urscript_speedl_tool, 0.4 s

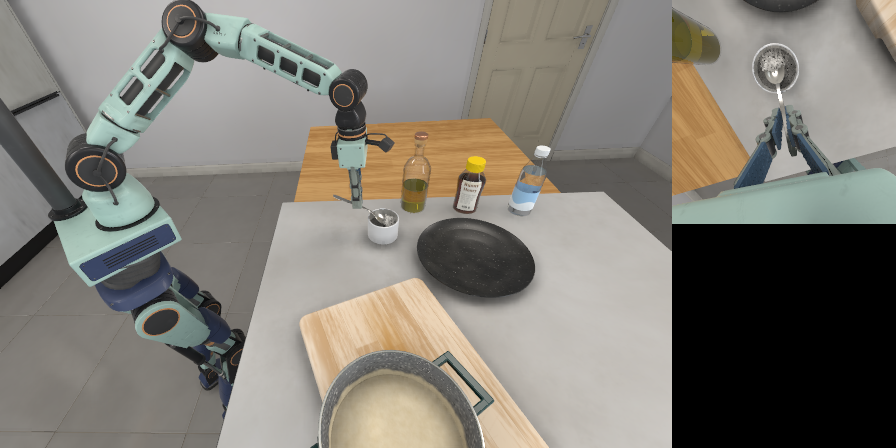R 28 476 664, 5 100 1, -14 2 -99, 8. Camera 1511, -4 64 77, 100 6 0

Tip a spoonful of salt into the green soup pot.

speedl(in_tool([0.021, 0.005, -0.058, 0.35, -0.31, 0.28]), a=5)
rq_move(255)
